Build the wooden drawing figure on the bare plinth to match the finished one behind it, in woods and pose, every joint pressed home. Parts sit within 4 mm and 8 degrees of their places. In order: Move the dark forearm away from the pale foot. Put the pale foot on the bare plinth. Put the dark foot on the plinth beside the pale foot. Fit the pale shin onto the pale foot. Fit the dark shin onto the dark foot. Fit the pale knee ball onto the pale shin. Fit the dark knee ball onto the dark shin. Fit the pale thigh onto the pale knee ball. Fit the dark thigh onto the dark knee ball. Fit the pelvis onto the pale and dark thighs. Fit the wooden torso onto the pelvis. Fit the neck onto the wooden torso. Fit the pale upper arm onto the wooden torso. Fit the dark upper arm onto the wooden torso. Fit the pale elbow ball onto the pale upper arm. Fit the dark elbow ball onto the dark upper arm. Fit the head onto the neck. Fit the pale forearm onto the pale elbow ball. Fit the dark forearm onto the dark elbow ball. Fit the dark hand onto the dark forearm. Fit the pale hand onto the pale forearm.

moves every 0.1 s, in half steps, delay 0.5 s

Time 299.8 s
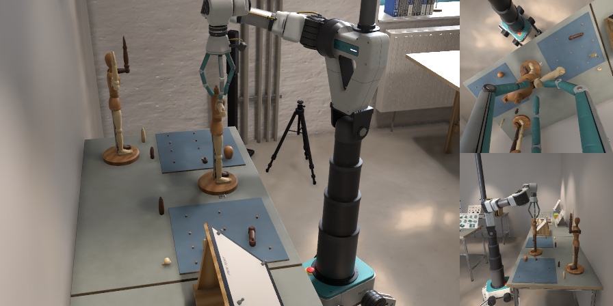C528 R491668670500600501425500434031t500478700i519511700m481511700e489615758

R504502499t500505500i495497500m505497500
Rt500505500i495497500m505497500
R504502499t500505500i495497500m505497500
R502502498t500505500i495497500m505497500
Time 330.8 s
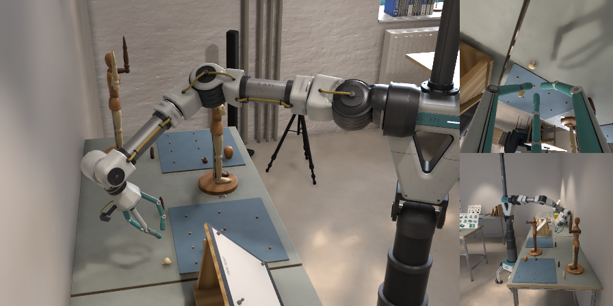C528 R449743571548585520473493596020t500484699i514509699m486508699e488635589

hold
hold
hold
hold
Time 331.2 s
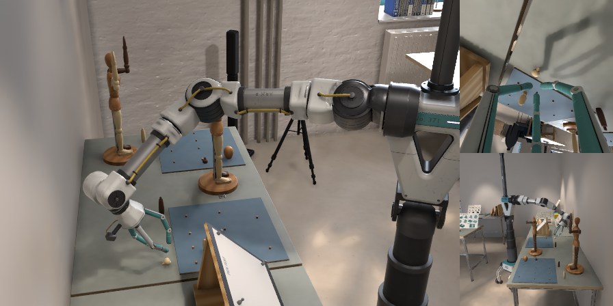C528 R451750569551583522472493596020t500484699i514509699m486508699e487639586

R503496504
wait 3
Rt500488500i492495500m508495500
Rt500487500
Rt500487500
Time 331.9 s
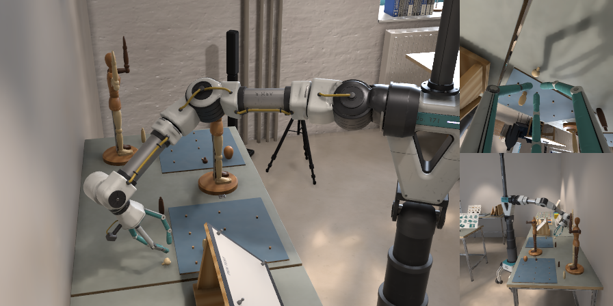C528 R451750569551583521472493596020t500484699i514509699m486508699e487639586

Rt500489500
Ri499499500
hold
hold
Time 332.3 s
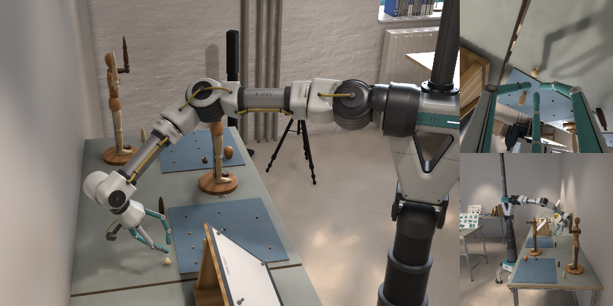C528 R451750570551583521472493596018t500476699i510506699m490506700e487639586

hold
hold
R504516501
R502534502
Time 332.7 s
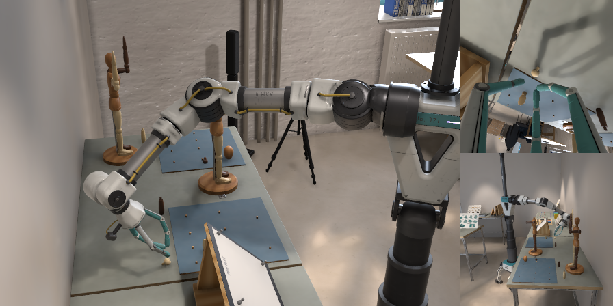C528 R451750570551583521472493596021t500463699i506504699m494503699e487639586

R504546501
R502546502
R504538501
R504528501
R505516503
hold
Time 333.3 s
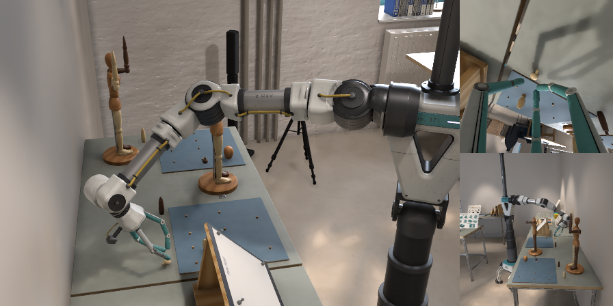C528 R451754570551583521472493596021t500463699i506503699m494503699e487640585

R504498501
hold
hold
hold
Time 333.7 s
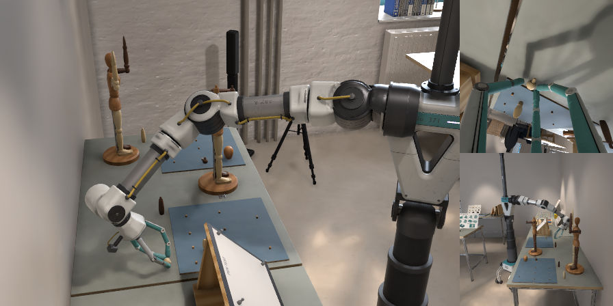C528 R451761570551583521472493596021t500463699i506503699m494503699e487646581

Rt500505501
hold
Rt500506500
Rt500507500
Rt500507500
Rt500506500
Rt500507499m501500500
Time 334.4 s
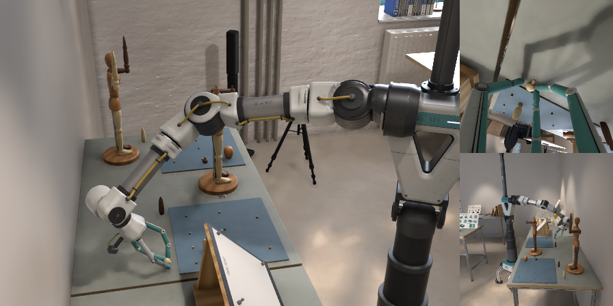C528 R451761570551583521472493596019t500466700i506503699m494503699e487646580

Rt500508499i499499500m502499500
Rt500509498i498497500m502498500
Rt500510498i498495499m503495499
Ri497493498m503493498
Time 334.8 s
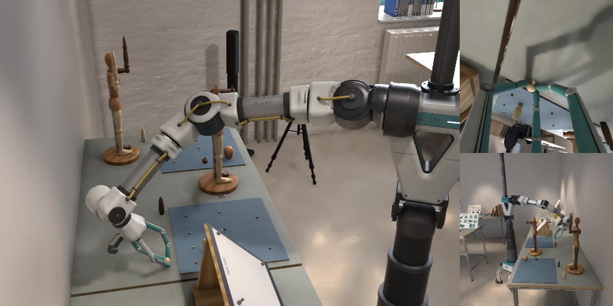C528 R451761570551583521472493596015t500473700i506504699m494503700e487646580

Ri497491497m503491497
hold
hold
R504492501
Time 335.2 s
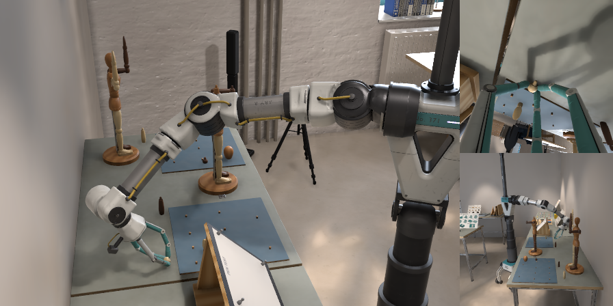C528 R451761570551583521472493596014t500476700i506505700m494506700e487646580

R504488501
R504484501
R504482501
hold
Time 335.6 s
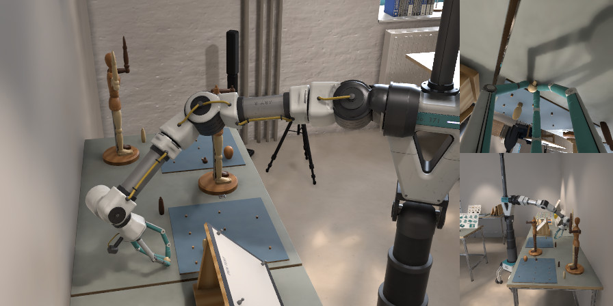C528 R451761570551583521472493596013t500476700i506504700m494504700e487646580

hold
hold
hold
R503478504498498500500
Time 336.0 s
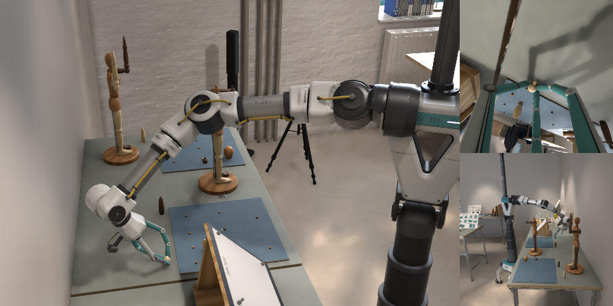C528 R451760570551583521472493596013t500476700i506504700m494504700e487645581

R503462505496492501500
R502456512484470501500
R503466516474444501500
R500476520465426501500
R500482522465418499500
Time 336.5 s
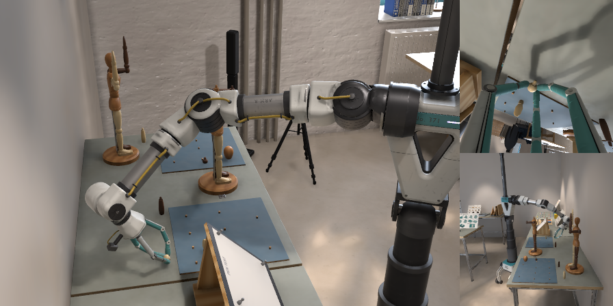C528 R451759570551583521472493596013t500476700i506504700m494504700e487644582

R499486523467416499500
R499488523471416498500
R499490523473414497500e510478531
R500492522477414497500
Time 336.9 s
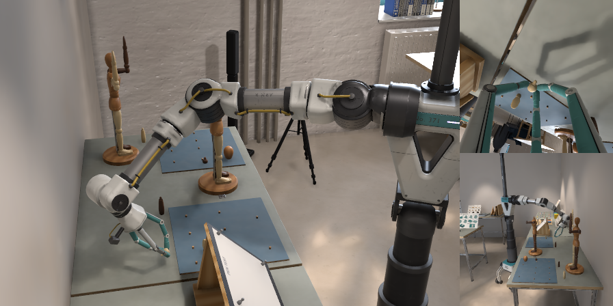C528 R451754571547585522458500591013t500476700i506504700m494504700e487638587

R500494520479412496500
R500494522481412496500
R498494521485412495500
R500496520488412492500
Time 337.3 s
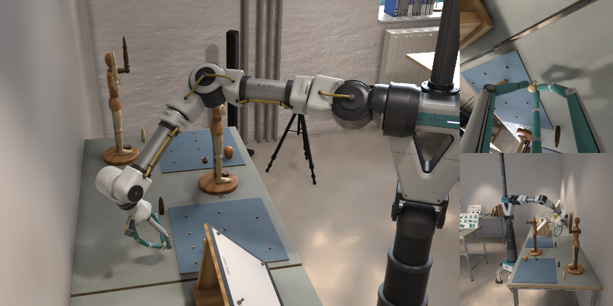C528 R449752575535590525420515558013t500476700i506504700m494504700e489630594

R500496520490410492500
R500496520494410493500
R500496520496410493500
R500496518500410492500
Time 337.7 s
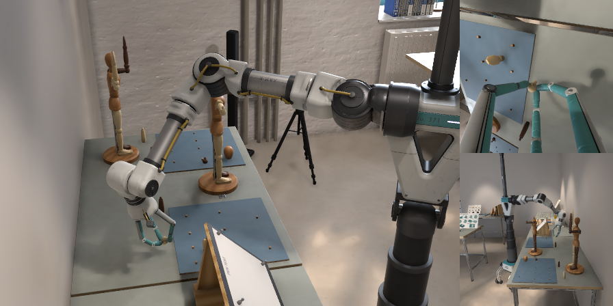C528 R447751579523593529403522508013t500476700i506504700m494504700e492625600

R500498518502410491500
R500498518506410491500e506492509
R500498518508412490500
R500498518512412489500
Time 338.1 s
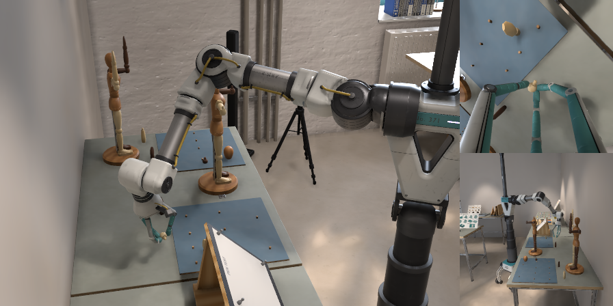C528 R446751583511594532414525456013t500476700i506504700m494504700e494620603

R500498518514412489500
R500498518518412488500
R500500518522414487500
R498500519524414487500
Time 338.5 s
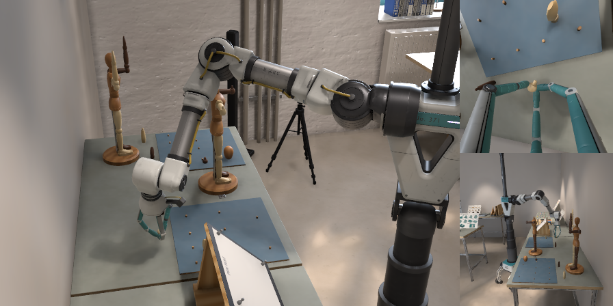C528 R444751587496593535456530415013t500476700i506504700m494504700e496616606

R497500517526416487500
R498498519530416486500e496500493
R500500518532418485500
R498500519534418485500
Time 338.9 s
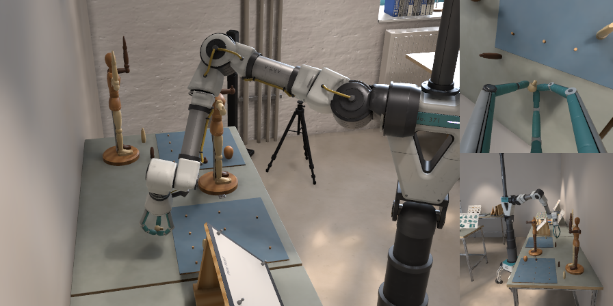C528 R443751590484591537500538407013t500476700i506504700m494504700e497613606

R496500519538420484500
R495500517540422486500
R495500517544422485500
R496500519546424485500
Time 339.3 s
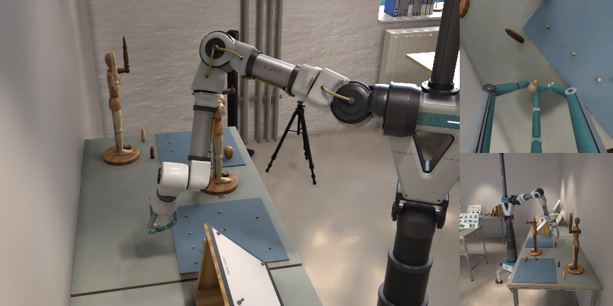C528 R442751593472587540548549427013t500476700i506504700m494504700e497611605

R495502517548426484500
R495502517550428484500e489520486
R493502518554430483500
R492502520556432483500
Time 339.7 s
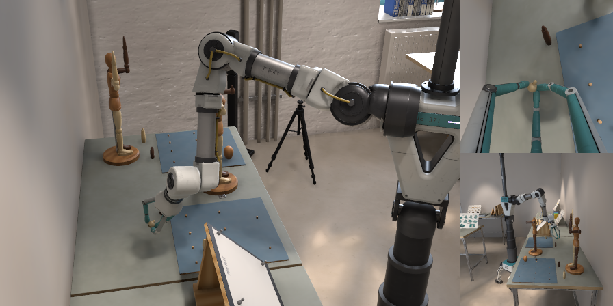C528 R440751597460582542579554470013t500476700i506504700m494504700e496611603

R489504518558434482500
R487506515560436482500
R489514508562438481500
R493520504564440483500
